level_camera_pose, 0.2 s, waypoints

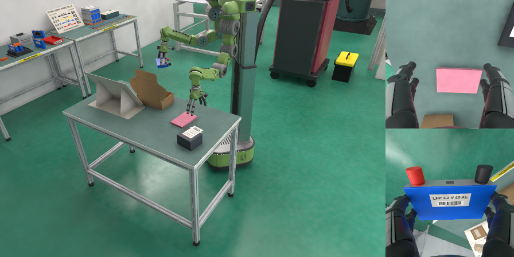R -293 999 2403, -21 98 -5, 21 0 -98, 126, tips 19 -78 143, 18 81 142, -18 80 143, -18 -77 144. L -7 1066 1741, 0 100 0, -61 0 -79, 126, tips 18 74 147, 18 -74 147, -18 -74 146, -18 74 146. Base. Camera 1182, -2 58 82, 100 3 0
R427750851479598495521500402126t500500500i500500500m500500500r500500500 L498766685500600500439500421126t500500500i500500500m500500500r500500500 B500500500

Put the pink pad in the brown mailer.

R427749851479598495521500402126t500534506i500439507m500435504r500564504 B533476503
